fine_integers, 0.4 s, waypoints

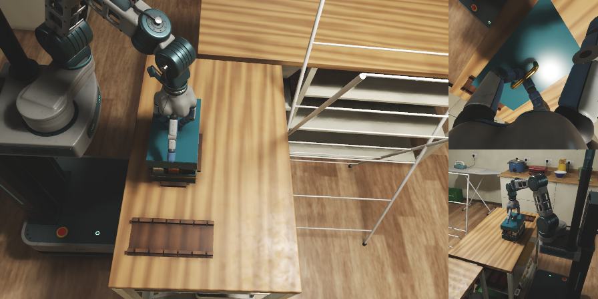R 432 -37 167, -3 -1 -100, 100 -2 -3, 3, tips 0 -12 158, 127 0 135, 0 10 158, -129 0 133. Base. Camera 492 -594 1011, 9 49 -87, 100 0 10
43168,-3747,16709,-22310,-21957,436,296,0,-1205,15799,12697,0,13516,0,991,15842,-12879,0,13328,0,0,0

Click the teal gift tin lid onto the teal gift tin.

44002,-3745,14619,-22135,-21896,1290,0,0,-737,15578,12721,0,13491,0,-46,15293,-12914,0,13306,-7,0,1
